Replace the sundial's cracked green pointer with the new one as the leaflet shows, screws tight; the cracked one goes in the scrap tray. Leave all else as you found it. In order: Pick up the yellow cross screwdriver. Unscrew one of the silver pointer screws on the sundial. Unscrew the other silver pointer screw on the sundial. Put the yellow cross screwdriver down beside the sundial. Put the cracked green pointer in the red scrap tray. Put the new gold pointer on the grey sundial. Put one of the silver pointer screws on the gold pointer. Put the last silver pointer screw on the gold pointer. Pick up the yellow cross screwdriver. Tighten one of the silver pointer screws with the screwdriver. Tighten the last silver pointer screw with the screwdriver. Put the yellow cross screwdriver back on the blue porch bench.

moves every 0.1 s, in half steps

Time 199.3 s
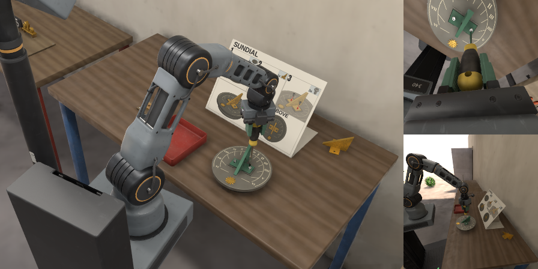C542 R544732508500600500600500507031e490638460

R503500501500622500500
R503500501498622501500
R502500499500622500500
R503500498500622500500
R502498496500622500500
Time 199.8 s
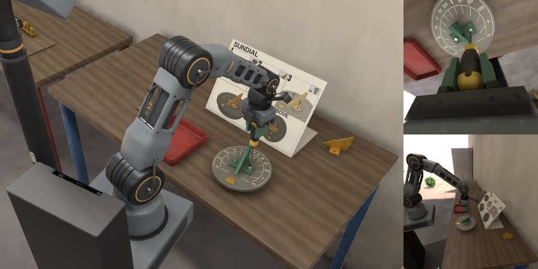C542 R545732508500600500552500415031e491638461

R501498497500624500500
R499500498500622500500
R499500498500622500500
R499500498500622500500
R499498498500622500500
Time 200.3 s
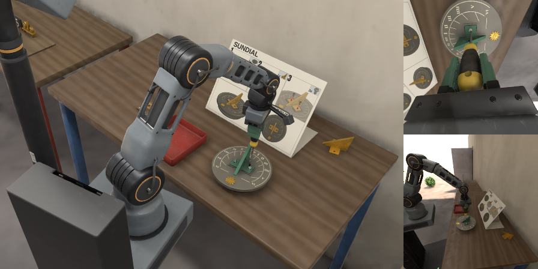C542 R545732507500600500448500415031e491638460

R499498498500622500500
R499500498500616500500
R499508498500574500500
R500516500500520500500
R501514502500456500500
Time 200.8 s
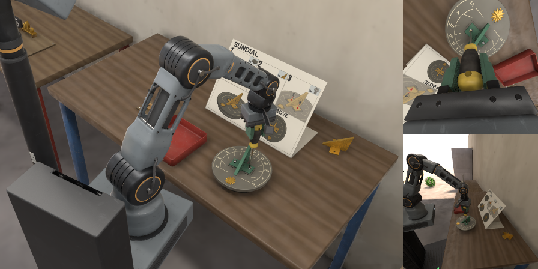C542 R545734507500600500408500460031e491638461

R501506502500408500500
R501504502500382500500
R501504502500372500500
R499504503500370500500
R499504503500370500500
